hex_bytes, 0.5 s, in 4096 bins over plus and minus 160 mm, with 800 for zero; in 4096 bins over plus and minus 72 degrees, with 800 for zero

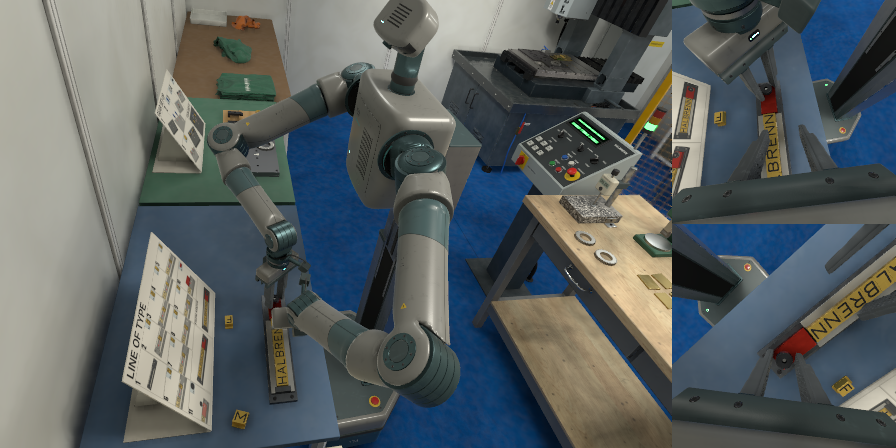R -38 1023 827, -1 100 -1, -60 -1 -80, 39. L 19 970 706, -10 87 49, 98 0 19, 54. Camera 1910, 9 64 76, 99 -14 0

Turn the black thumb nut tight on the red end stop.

7FB8018037FC804169B10800800800800800800935
